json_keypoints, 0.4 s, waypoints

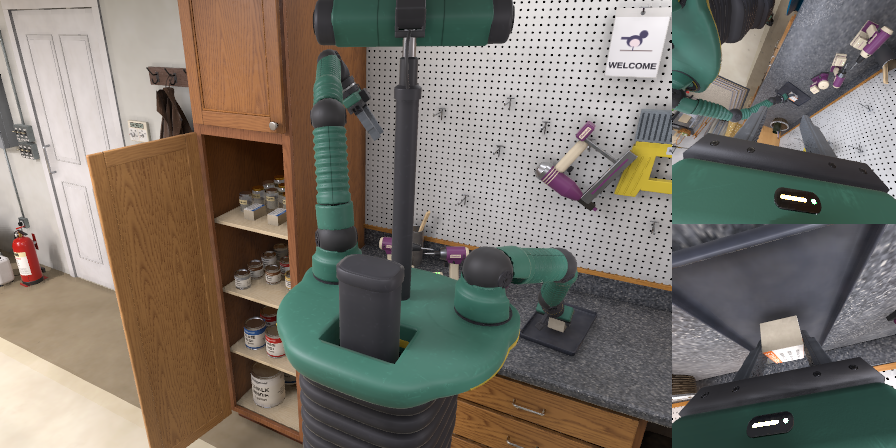R 725 -337 954, 71 -12 -69, 16 99 0, 55. L 424 257 1637, 17 -55 -82, 95 30 0, 57. Base. Camera -986 -397 1989, 80 46 -39, 49 -87 -2
{"right": {"points": [639.7, -322.7, 1037.2, 719.5, -373.7, 954.6, 731.3, -299.7, 954.3]}, "left": {"points": [402.9, 322.3, 1735.6, 460.8, 268.1, 1637.6, 386.9, 245.1, 1637.2]}, "base": [0.0, 0.0, 0.000]}

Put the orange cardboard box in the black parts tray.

{"right": {"points": [640.1, -322.7, 1036.2, 720.3, -371.5, 953.7, 731.5, -302.4, 953.5]}, "left": {"points": [402.4, 322.4, 1735.8, 460.3, 268.4, 1637.7, 386.4, 245.3, 1637.3]}, "base": [0.1, -0.2, 0.000]}
